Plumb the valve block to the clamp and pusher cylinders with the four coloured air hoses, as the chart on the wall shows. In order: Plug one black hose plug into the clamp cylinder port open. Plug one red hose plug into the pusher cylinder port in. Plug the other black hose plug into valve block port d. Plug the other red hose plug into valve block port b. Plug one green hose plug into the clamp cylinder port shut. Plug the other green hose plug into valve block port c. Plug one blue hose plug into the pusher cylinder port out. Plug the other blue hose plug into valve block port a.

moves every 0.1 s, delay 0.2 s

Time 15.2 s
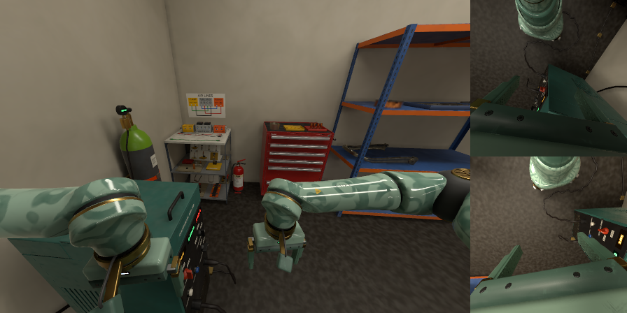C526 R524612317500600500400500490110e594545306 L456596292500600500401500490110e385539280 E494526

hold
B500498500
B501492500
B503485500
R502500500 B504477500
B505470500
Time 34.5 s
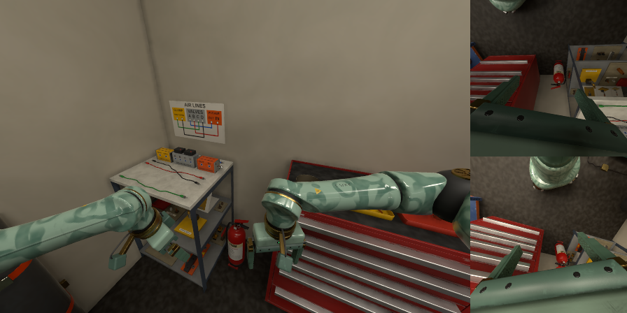C526 R523612317500600500400500490110e594545306 L453613330521594527422500563110e381565275 E494526

B512511490
B515513488
B517515486
B518517485
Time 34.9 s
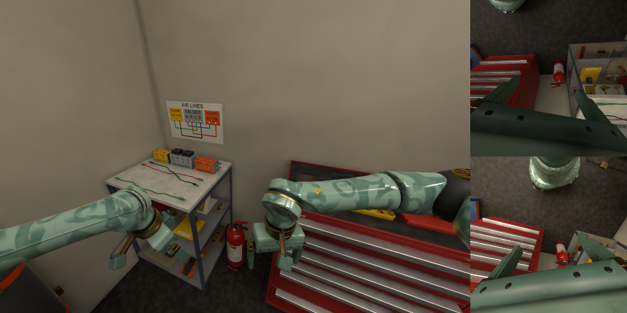C526 R524612317500600500400500490110e594545306 L453613330521594527423500563110e381565275 E494526

B521519483
B522519481
B524521480
B526523479
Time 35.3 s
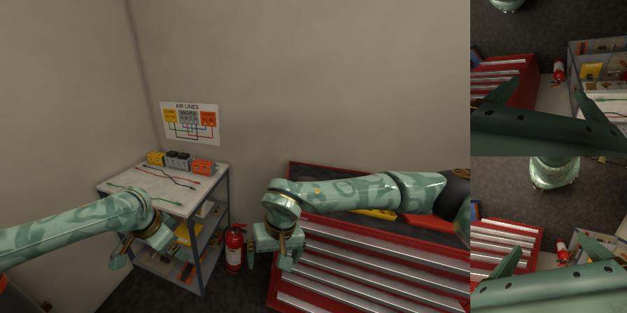C526 R524612317500600500400500490110e594545306 L453613330521594527423500563110e381565275 E494526

B527524478
B528524477
B528524477
B528525477
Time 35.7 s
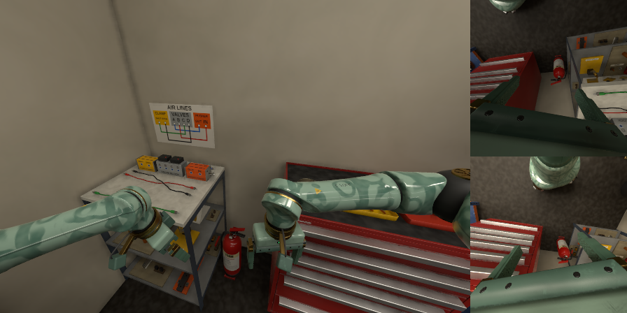C526 R524612317500600500400500490110e594545306 L453613330521594527422500563110e381565274 E494526

B529526476
B530526476
B529526476
B529526476
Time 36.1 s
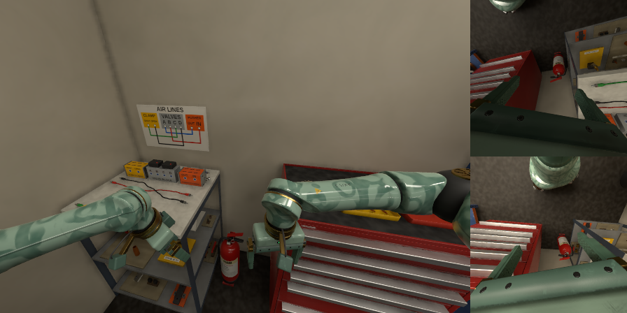C526 R524612317500600500400500490110e594545306 L453613330521594527422500563110e381565275 E494526

B529525477
B528524477
B527523478
B526523478
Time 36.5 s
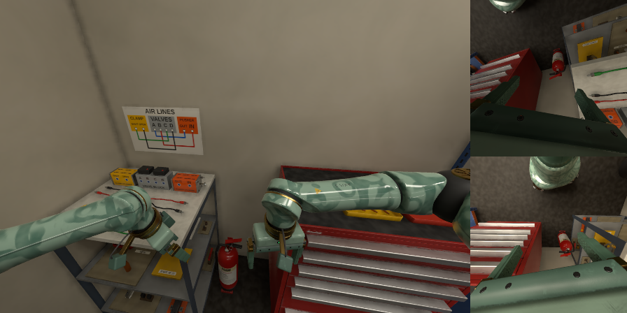C526 R524612317500600500400500490110e594545306 L453613330521594527423500563110e381565275 E494526

B525522480
B523521481
B522519482
B520518483
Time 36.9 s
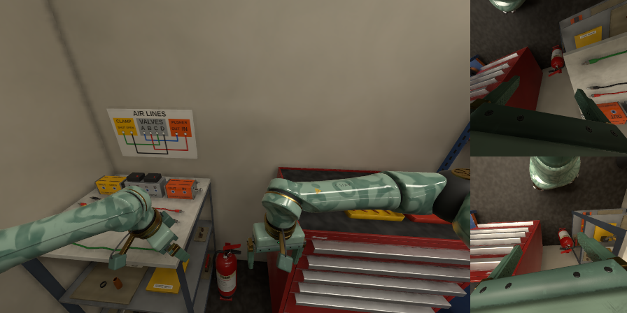C526 R524612317500600500400500490110e594545306 L453613330521594527423500563110e381565274 E494526

B518516485
B516515487
B515513488
B512511490
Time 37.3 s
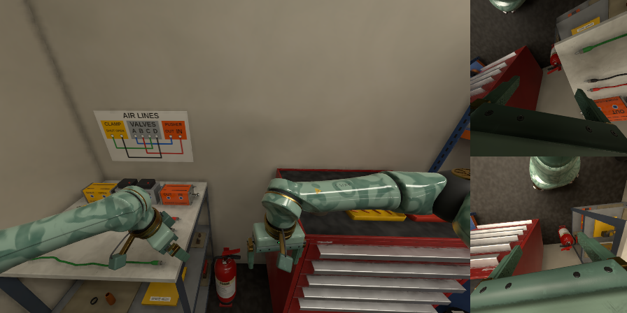C526 R524612317500600500400500490110e594545305 L453613330522594527423500563110e381565274 E494526

B510509492
B508507494
B505504496
hold
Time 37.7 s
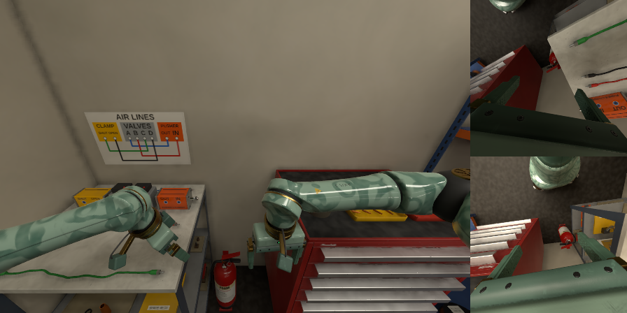C526 R524612317500600500400500490110e594545305 L453613330522594527423500563110e381565274 E494526

B502504496
B504513486
B508525474
B513536463
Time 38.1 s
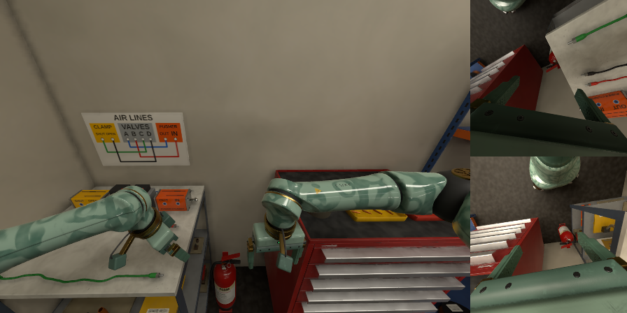C526 R523612317500600500400500490110e594545306 L453613330521594527423500563110e381565275 E494526

B518546452
B520553444
B522558439
B523559438
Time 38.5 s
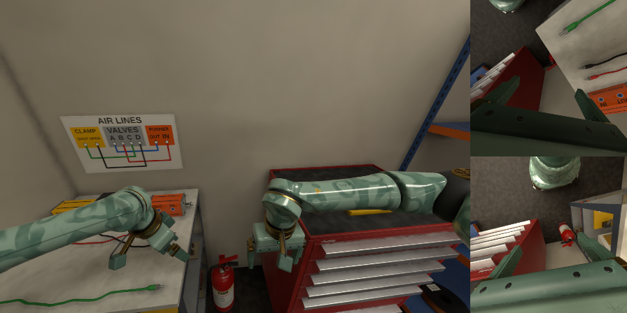C526 R524612317500600500400500490110e594545306 L453613330521594527422500563110e381565275 E494526

B523559438
B521555443
B518548450
B514538460
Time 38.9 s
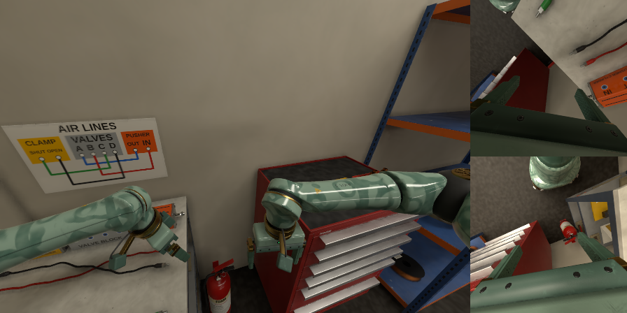C526 R524612317500600500400500490110e595545306 L453613330522594527423500563110e382565275 E495526

B510527472
B505515485
hold
hold
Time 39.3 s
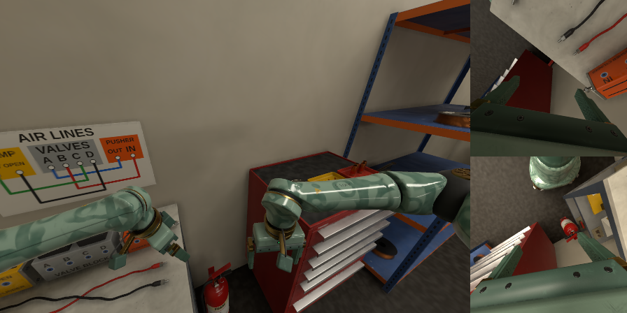C526 R524612317500600500400500490110e595545305 L453613330522594527423500563110e382565274 E495526

hold
hold
hold
R500496499e500493499 L500496499
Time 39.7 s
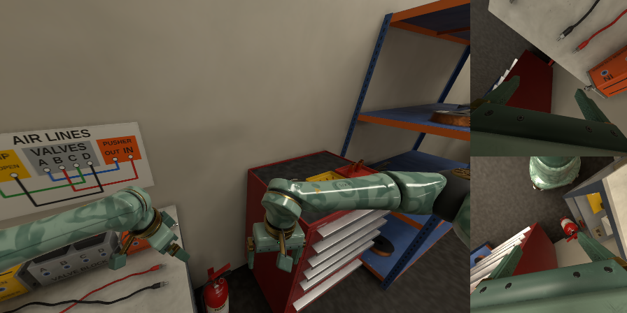C526 R523612317500600500400500490110e594545306 L453613330521594527423500563110e381565275 E494526

R501489499e498481498 L501489499e500489499
R500483499e497472497 L500482499e501482498
R500482500e497471497 L500482499e501481498
R500486500e497476497 L500487500e501485498
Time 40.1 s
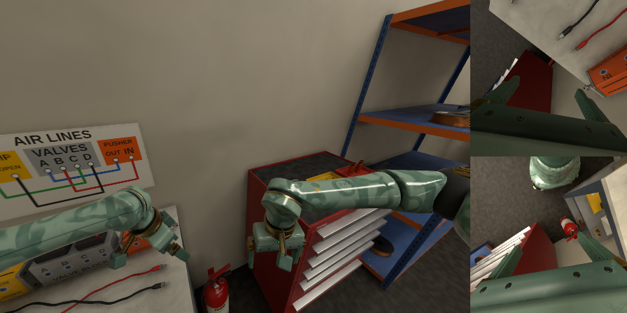C526 R524612317500600500400500490110e594544306 L453613330522594527422500563110e381564275 E494526

Re498488499
R500500500
hold
hold
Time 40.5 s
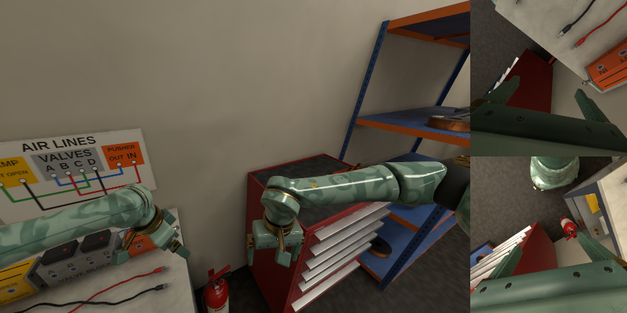C526 R523612319500600500400500490110e593539307 L453613332522594527423500563110e382564276 E494526

hold
E504501
E520506
E549515
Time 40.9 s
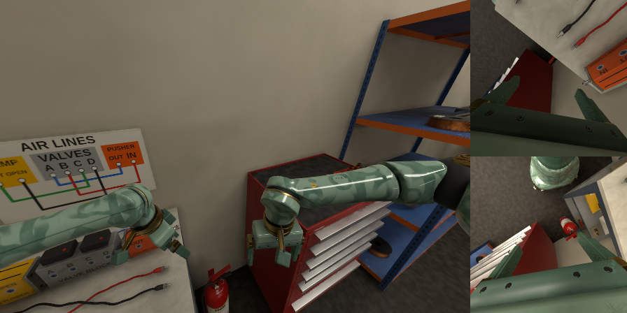C526 R523612319500600500400500490110e592539306 L453613332522594527423500563110e382564276 E494526

E583525
E613534
E635540
E645543
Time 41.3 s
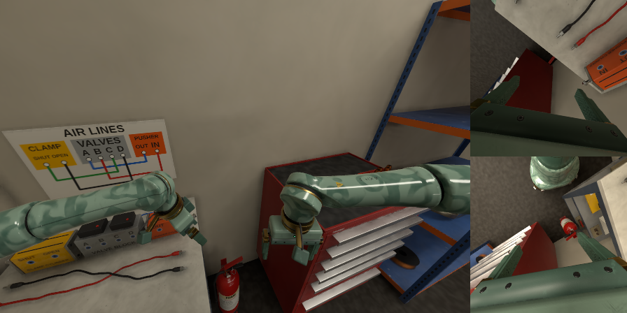C529 R538611314500600500400500507110e604538290 L470612338526594523434500575110e391563294 E504529

E644542
E628538
E601530
E565519
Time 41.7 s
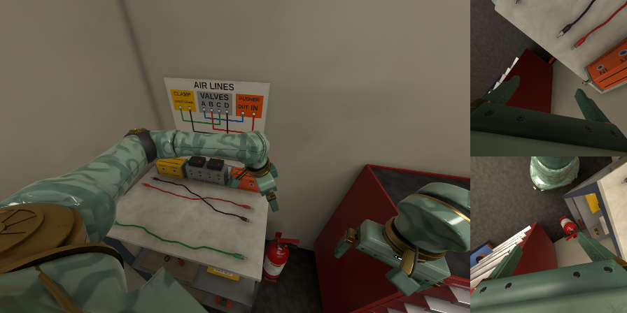C539 R578607279500600500421500561110e620535223 L535608337534594505487500599110e445559344 E538539

hold
hold
hold
hold
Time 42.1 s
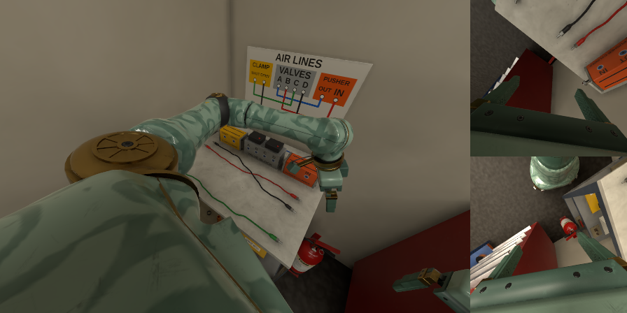C545 R589606250500600500446500584110e609533182 L569606319534594493522500598110e487557357 E558545

hold
hold
L490502511500492501495
L479504523500483501487
L469506533499476502500
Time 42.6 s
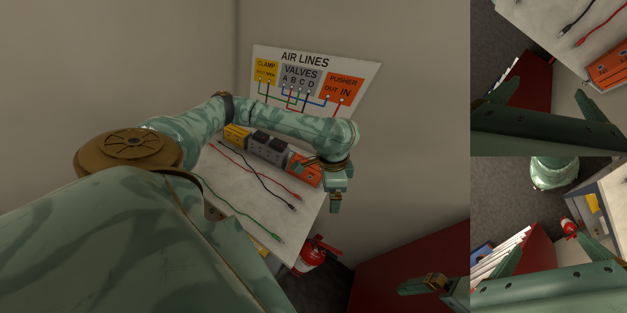C545 R590605248500600500448500585110e609533181 L570606318534594493522500598109e489557357 E559545

R499499500 L463507540499472502492
L460508544499469502500
L460508545498468503493
L459509544498468503500
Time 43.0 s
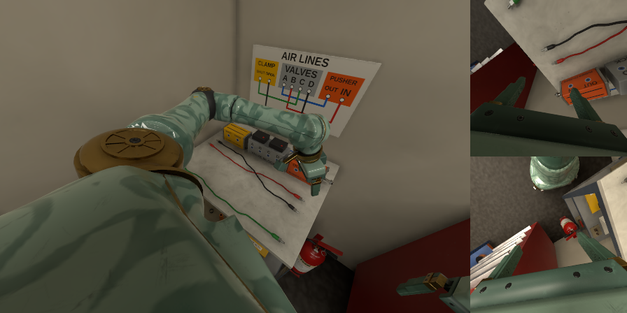C545 R590605248500600500448500585110e609533181 L557609333532595504485501599089e476556360 E559545

L459509543498469502492
L459510542498468502500
L460510541498468502492
L460510542498469501500
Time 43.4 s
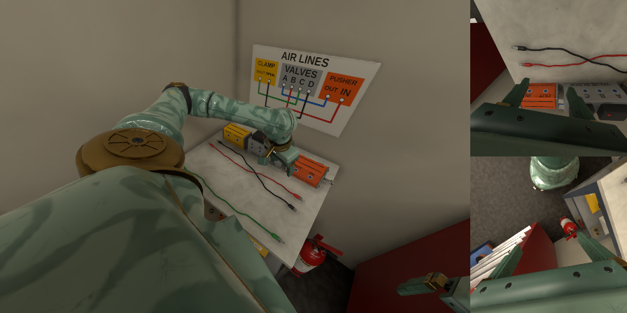C545 R590605248500600500448500585110e609533181 L539613351525596514442503581074e458552360 E559545

L460509541498469501492
L459509542497468501500
L459510542497469501492
L460510542498469500500
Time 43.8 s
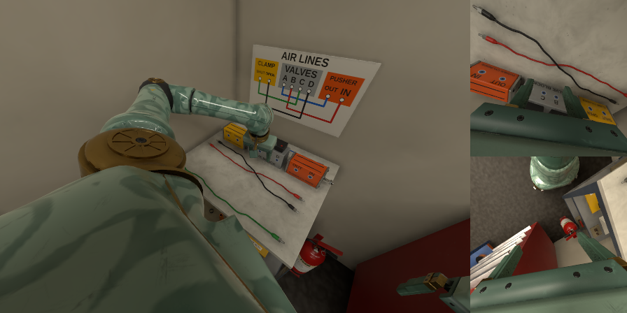C545 R590605248500600500448500585110e609533181 L522617369515597520411504546058e444549358 E559545

L461509540498469499492
L462509539498469499500
L462509538498469499492
L460508539498469499500
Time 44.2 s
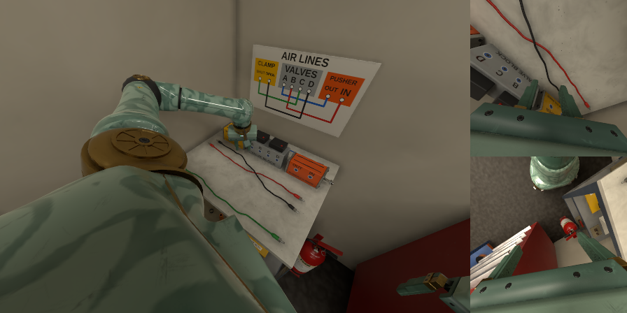C545 R590605248500600500448500585110e609533181 L505622387506598520400506501042e436546355 E559545

L459508541498469499493
L460509542499469498500
L461510543499470498497
L465516543499475498500
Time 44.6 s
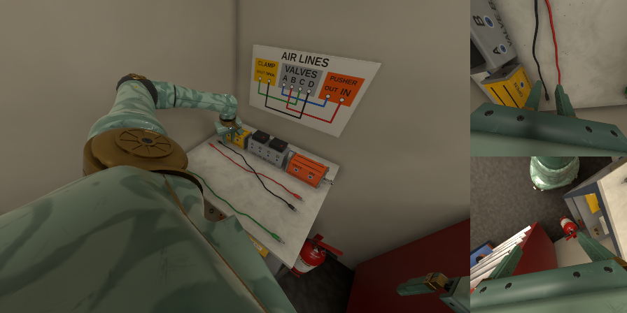C545 R590605248500600500448500585110e609533181 L488626404499598518411507456027e434545354 E559545

L471521542500481499500
L479521534501488500500e525514508
L486517524501494500500
L494508513
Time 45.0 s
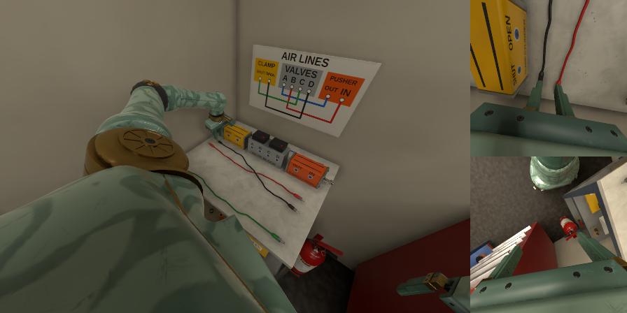C545 R590605248500600500448500585110e609533181 L474633422495599515431508428024e440550356 E559545

L498503503501500500500
hold
hold
hold
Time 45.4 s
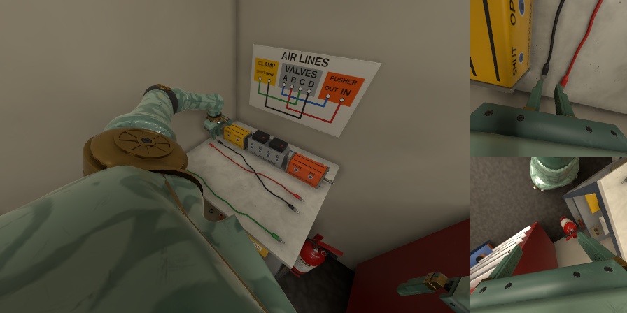C545 R590605248500600500448500585110e609533181 L471637426495599516434509425024e445553358 E559545

hold
hold
L501499500
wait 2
L500500500
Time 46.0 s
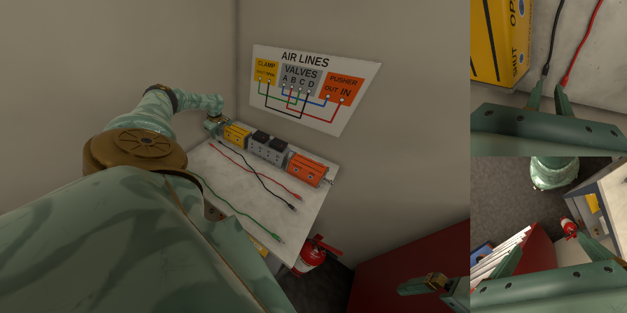C545 R590605248500600500448500585110e609533181 L471637426495599516434509426024e445553358 E559545

hold
L501501500
L506510501500502500500
L510520502500504500500
L511522501500504500500
L509517500500503500500
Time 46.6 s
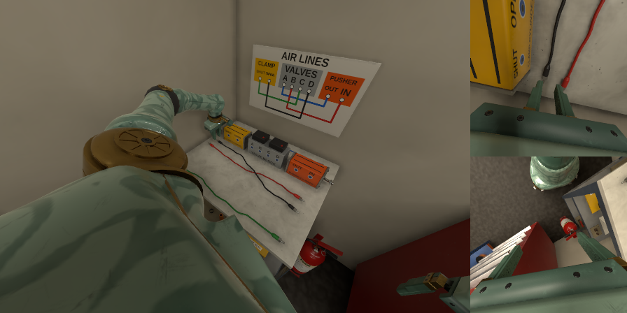C545 R590605248500600500448500585110e609533181 L472638427495599516433509426024e447554358 E559545

L506511500
L503508500500501500500
L501506501
L501504500
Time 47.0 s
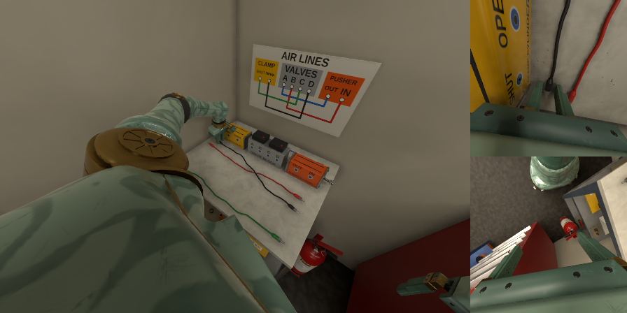C545 R590605248500600500448500585110e609533181 L476646427496599516430508429024e454560358 E559545

hold
hold
hold
L500501500500500500476
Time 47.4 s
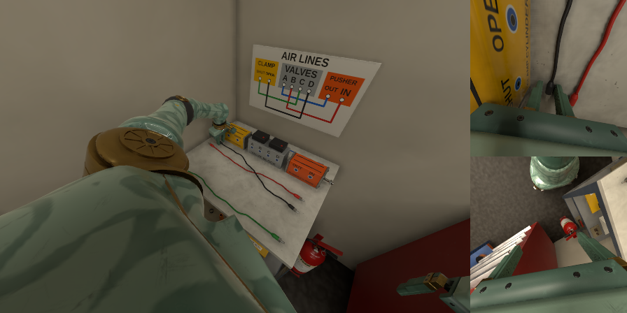C545 R590605248500600500448500585110e609533181 L477648427496599516429509430024e455561358 E559545

hold
L500501500
hold
hold
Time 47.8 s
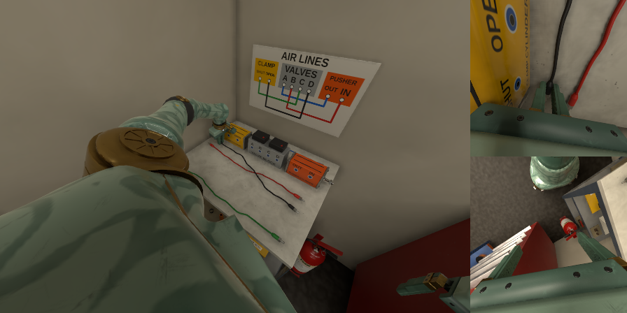C545 R590605248500600500448500585110e609533181 L477648428496599516429508430012e456561359 E559545

hold
L494488497
L487474495
L482462494500501500500
L484459493499504500500
L491465490499514500500
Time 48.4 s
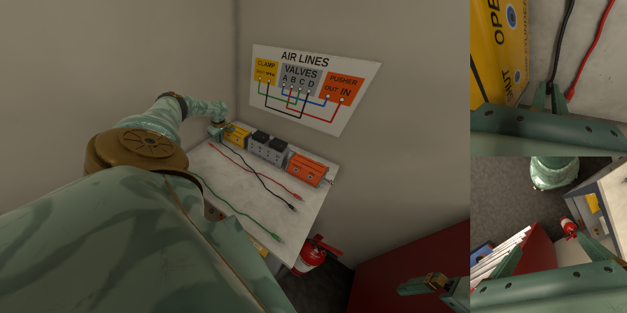C545 R590605248500600500448500585110e608533180 L474643426496599516429509430012e449557358 E559545

L500476487498524501500
L507487486498530502500
L512495486498531502500
L514499487499531501500
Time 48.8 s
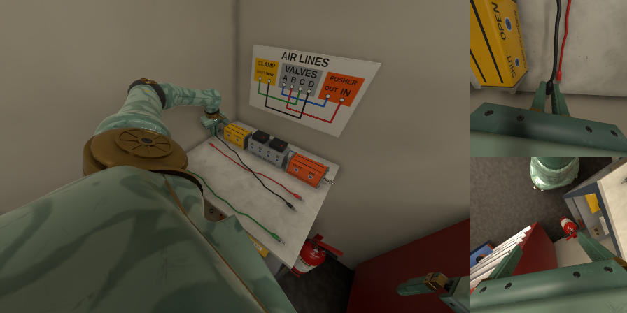C545 R590605248500600500448500585110e609533181 L471629422498599516417508445012e438548356 E559545

L515500488499531501500
L514500488499532502500
L513500488499531502500
L514501488500532502500
